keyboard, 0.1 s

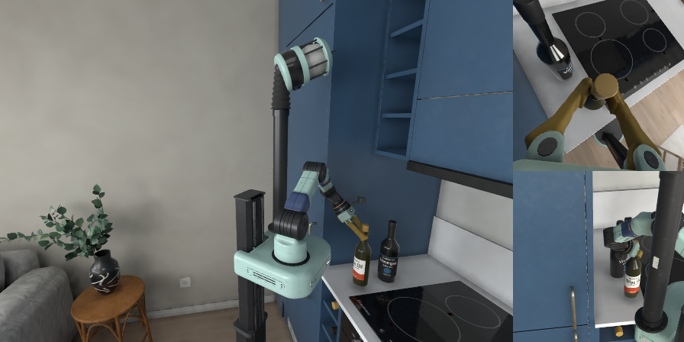R 425 473 889, 58 72 -37, -54 0 -84, 22. Camera 1611, 0 23 97, 100 1 0

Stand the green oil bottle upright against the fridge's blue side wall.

> d3 r1 w4 q2 x21
